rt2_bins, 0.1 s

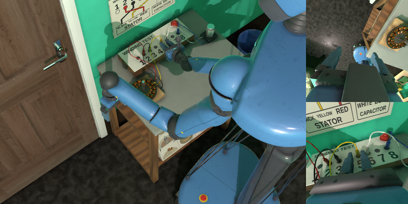R 651 -195 89, 89 -32 -33, -34 -94 0, 25. L 529 296 202, 0 0 -100, 0 -100 0, 94. Base. Camera -153 822 1675, 34 -39 -86, -76 -65 -1

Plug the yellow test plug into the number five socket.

0 117 133 140 128 128 128 188 128 128 128 128 128 128 0 128 128 128
